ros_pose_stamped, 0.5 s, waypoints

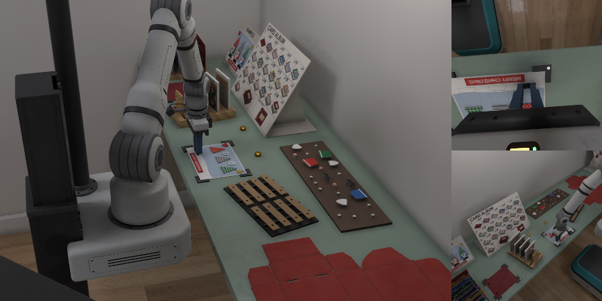R 315 441 17, 0 1 -100, 0 100 1, 14. Base. Camera -108 -1360 1035, 24 84 -48, 96 -28 0
pose: {position: {x: 0.3146, y: 0.4413, z: 0.0174}, orientation: {x: -0.002, y: 1.000, z: 0.005, w: 0.002}}
gripper: {position: 0.0139}
base: {forward: 0.0000, left: 0.0000, turn_left: 0.000}

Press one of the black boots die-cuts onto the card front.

pose: {position: {x: 0.3201, y: 0.4369, z: 0.0287}, orientation: {x: 0.020, y: 1.000, z: 0.005, w: 0.002}}
gripper: {position: 0.0500}
